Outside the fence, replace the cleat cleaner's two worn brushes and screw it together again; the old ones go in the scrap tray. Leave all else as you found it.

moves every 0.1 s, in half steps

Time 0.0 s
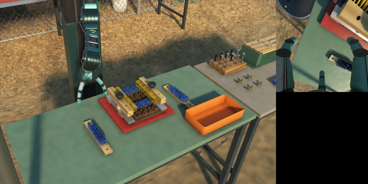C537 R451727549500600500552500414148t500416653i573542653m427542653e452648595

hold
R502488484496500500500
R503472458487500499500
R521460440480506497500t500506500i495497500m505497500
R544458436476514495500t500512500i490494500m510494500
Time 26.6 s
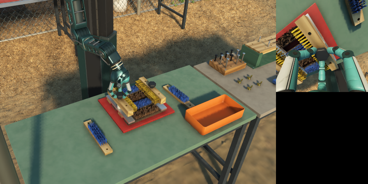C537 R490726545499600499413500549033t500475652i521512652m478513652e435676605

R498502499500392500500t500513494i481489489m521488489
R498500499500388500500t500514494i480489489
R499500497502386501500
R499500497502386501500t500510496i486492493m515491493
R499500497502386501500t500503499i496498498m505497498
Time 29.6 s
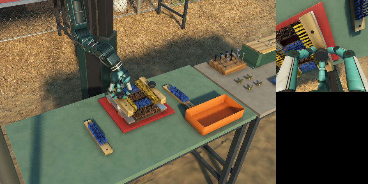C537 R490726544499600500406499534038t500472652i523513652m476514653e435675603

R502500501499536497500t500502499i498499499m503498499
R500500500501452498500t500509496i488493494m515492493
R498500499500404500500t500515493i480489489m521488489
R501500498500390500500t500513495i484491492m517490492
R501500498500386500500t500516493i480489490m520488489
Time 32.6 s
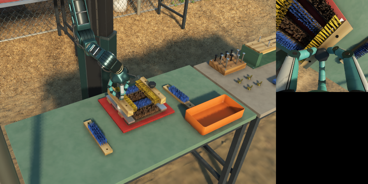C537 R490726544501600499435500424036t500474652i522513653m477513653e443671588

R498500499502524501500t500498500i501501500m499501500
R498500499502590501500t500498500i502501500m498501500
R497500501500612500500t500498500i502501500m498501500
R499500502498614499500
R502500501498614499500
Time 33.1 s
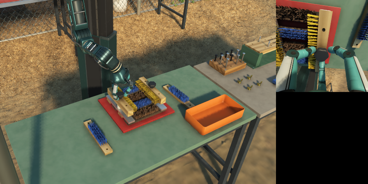C537 R490726544500600500400500496041t500471652i524514652m474515653e438674598

R502500501500612500500t500504500i497498500m505497500
R502500501500610500500m504497500
R502500501498568499500t500504500m505497500
R500500500498486499500t500503499i496498498m505497498
R500500500500418500500t500510496i485491493m515491493
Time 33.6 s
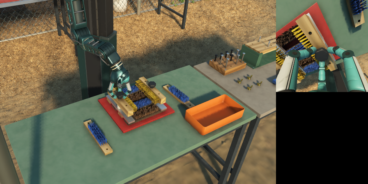C537 R490726545500600499407500538036t500473652i522513652m477513653e435676605

R500500500500392500500t500517492i477487487m523487487
R501500498500386500500i479488488m521488488
R501500498500386500500i480488489m520488489
R500498500500386500500t500510496i487493494m513493494
R500498500502386501500t500502500i498499500m502499500
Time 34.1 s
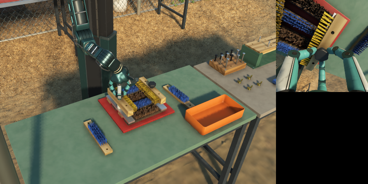C537 R490726545500600499415500448033t500474652i521512652m478512652e441673592

R501500498502420501500t500499500i501500500m499500500
R501500498502506501500t500498500i501501500m499501500
R500500500500580500500t500498500i502501500m499501500
R499500502500610500500t500498500i502501500m499501500
R499500502500614500500t500501500i498499500m502499499
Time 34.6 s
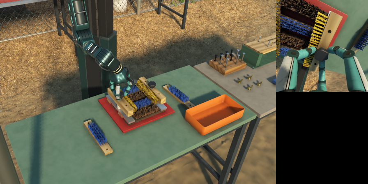C537 R490726544500600500404500471039t500471652i523514652m476514653e440673594

R499500502498614499500t500510496i487492494m514492494
R502500501498582499500t500519492i477487488m523486488
R502500501499500497500t500522490i473485484m527484484
R501500498500428500500m526485485
R501500498500400500500
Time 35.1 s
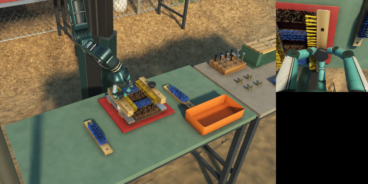C537 R490726544500600499402500481033t500474651i520512651m479512651e437674599

R503500499500396500500
R502498501500396500500i475486485
R500498500503412499500
R500498500503452499500
hold
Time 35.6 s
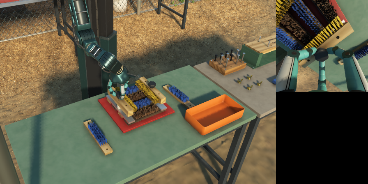C537 R490726544501600500436501423033t500474651i520512651m479512651e444671587

hold
R500496500
R500492500499500502500
hold
hold
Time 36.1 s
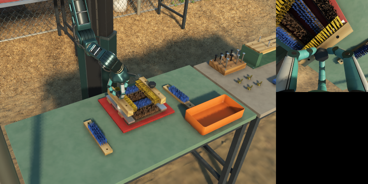C537 R490725544500600500436500423033t500474651i520512651m479512651e444670587

hold
R500484500
R500472500
R500478500
hold
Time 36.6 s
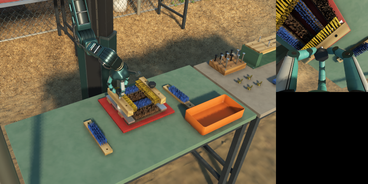C537 R490721544500600500436500423033t500474651i520512651m479512651e444670587

hold
hold
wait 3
R477492493500514500500
R450486485500528500500
R423498479500542500500
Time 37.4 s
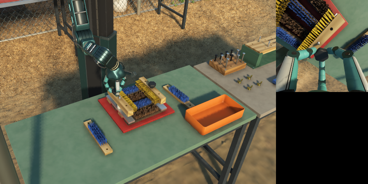C537 R483719542500600500426500432033t500474651i520512651m479512651e441671588

R407516475500550500500
R401524472500554500500
R402526471500554500500
R404526471499556502500
R404526471499554502500
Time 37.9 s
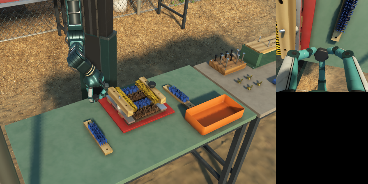C537 R457726535501600500403501477033t500474651i520512651m479512651e431674595

R404526471499554502500
R402526471500554500500
R402524471499554502500
R401524472499554502500
R404526471499554502500
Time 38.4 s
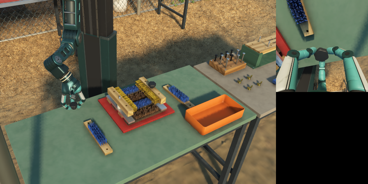C537 R431733527501600500404501526033t500474651i520512651m479512651e425675597

R404526471499554502500
R402524471499554502500
R402524471499554502500
R402524471499554502500
R403524469499554502500i476485486m525485485
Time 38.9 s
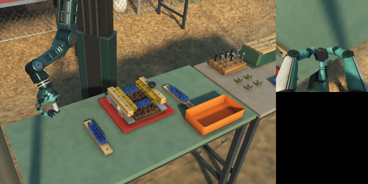C537 R405740519501600500428500570033t500474651i520512651m479512651e419673592

R405526469499554502500
R406528472499552502500
R421536476499544502500
R443544482499532502500
R471540491499518502500
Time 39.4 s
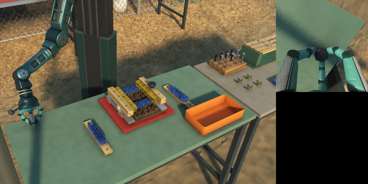C537 R384749513501600500461500592033t500474651i520512651m479512651e409669583

R493528497t500516493i481488490m519488489
R502516501t500505498i493496497m507496497
R502506501t500499500i501500500m499500500
Rt500499500
Rt500498500i501501500m499501500
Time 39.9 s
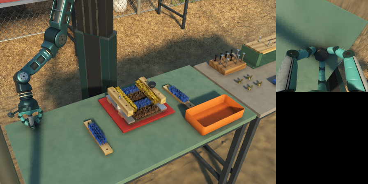C537 R384752513500600500462500592037t500472652i522513652m477513652e408667581

Rt500498500i501501500m499501500
Rt500498500i502501500m498501500
hold
Ri503502500m497502500
R503500499i503502500
Rt500499501i503502501m497502501
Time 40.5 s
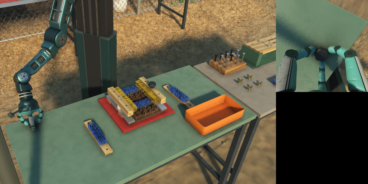C537 R384752513500600500462500592044t500469652i526515652m474515652e408667581

hold
hold
R501466498t500499500i501501500
R500430500
R503406503
R510398506500496500500t500498500i502501500m498501500
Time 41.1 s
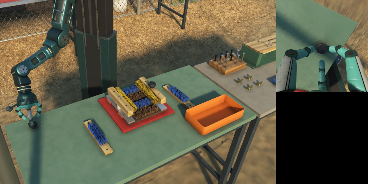C537 R384740513500600499462501592048t500468652i528516652m472516653e411670585

R538412513500482500500t500492500i507504500m493504500
R567436520503468499500t500487500i511507500m488507500
R591464527503458499500t500483500i515509500m485509500
R604486530500452500500t500483500i516509500m484509500
R612496533500448500500t500488500
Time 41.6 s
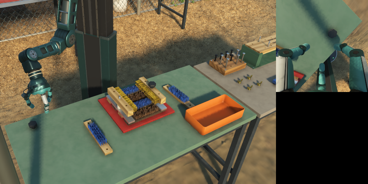C537 R402725518499600499436500577083t500450653i543525653m457525653e418673593

R610498532503448499500
R608498531503450499500
R608498531501450498500
R608496531501450498500
R607496533501450498500
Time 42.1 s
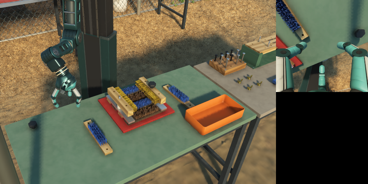C537 R431724527499600499408499540096t500444653i549528653m451528653e425675599

R608496531501450498500
R608498531501450498500
R608498531501450498500
R608496531501450498500
R608496531501450498500
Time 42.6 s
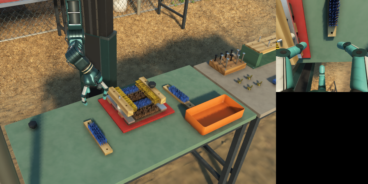C537 R460723536499600499400499494096t500444653i549528653m451528653e430675599

R606496530501450498500
R608496531501450498500
R604500530501452498500
R583514524501460498500
R558526516501472498500
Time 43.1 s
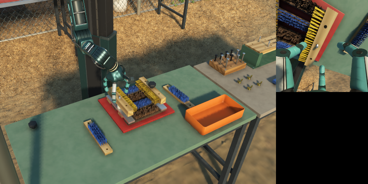C537 R487724544500600499412499452096t500443653i549528653m451528653e439673593

R531520508501486498500
hold
hold
hold
hold
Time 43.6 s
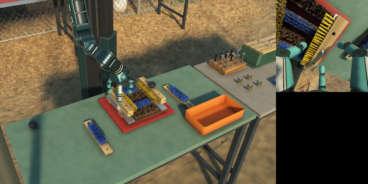C537 R491726545500600500415500447096t500443653i549528653m451528653e441672592

hold
hold
R498514499
R497526501502500501500
R499532502
R500530500t500503500i498499500m502499500
